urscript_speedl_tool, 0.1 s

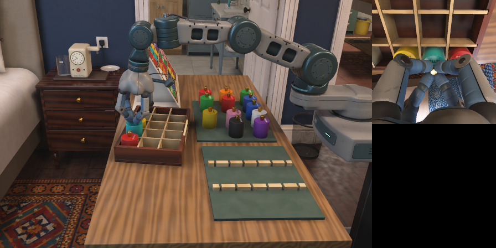R -152 480 1048, -12 99 2, -76 -8 -64, 9, tips 0 -16 154, 14 0 154, 0 12 153, -13 0 153. Base. Camera 585, 1 43 90, 100 -2 0

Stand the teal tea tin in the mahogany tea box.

speedl(in_tool([0.002, -0.002, 0.022, 0.00, 0.00, 0.00]), a=5)
rq_move(255)
set_thumb([0.000, 0.000, 0.000])
set_index([0.000, 0.000, 0.000])
set_middle([0.000, 0.000, 0.000])
set_ring([0.000, 0.000, 0.000])
set_base([0.000, 0.000, 0.00])
